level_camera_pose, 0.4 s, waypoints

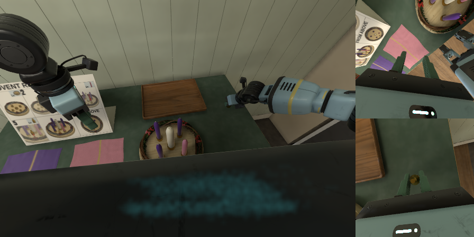R 291 559 506, -10 86 49, 98 0 19, 23. L -258 313 222, 0 100 0, 65 0 -76, 44. Base. Head -6 54. Camera 627, 0 81 58, 100 0 0
R573640377490586549598500519023 L436578306500600500565500424044 B500500500 E500500

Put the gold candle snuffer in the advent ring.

R557633340490587549598500519000
